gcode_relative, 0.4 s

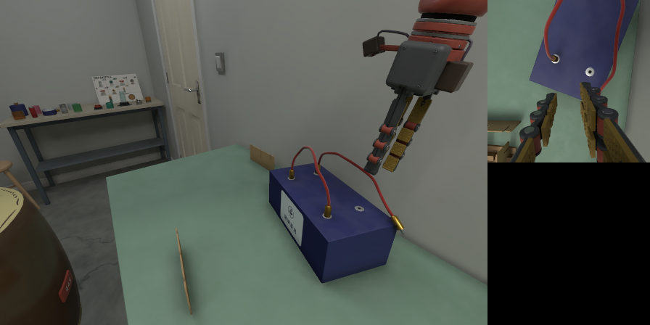R 790 -189 258, -8 15 -99, 96 29 -4, 30. Base. Camera 446 -440 433, 31 84 -43, 93 -37 -4

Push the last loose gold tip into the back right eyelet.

G91 G1 X17.5 Y-18.6 Z-25.4 A6.0 B-2.5 C-10.7 S30.4
